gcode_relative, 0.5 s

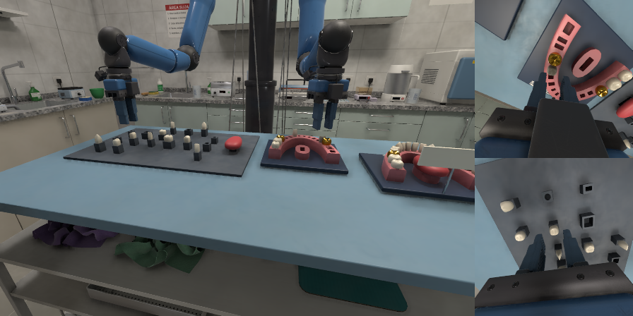R 554 -339 997, 0 0 -100, -100 0 0, 33. L 498 264 997, 1 1 -100, 41 -91 0, 27. Base. Camera 1162 164 1151, -90 -21 -38, -23 97 0

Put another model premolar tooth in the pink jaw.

T2 G91 G1 X-17.7 Y-98.1 Z0.2 A-0.2 B-0.1 C16.8 S31.5
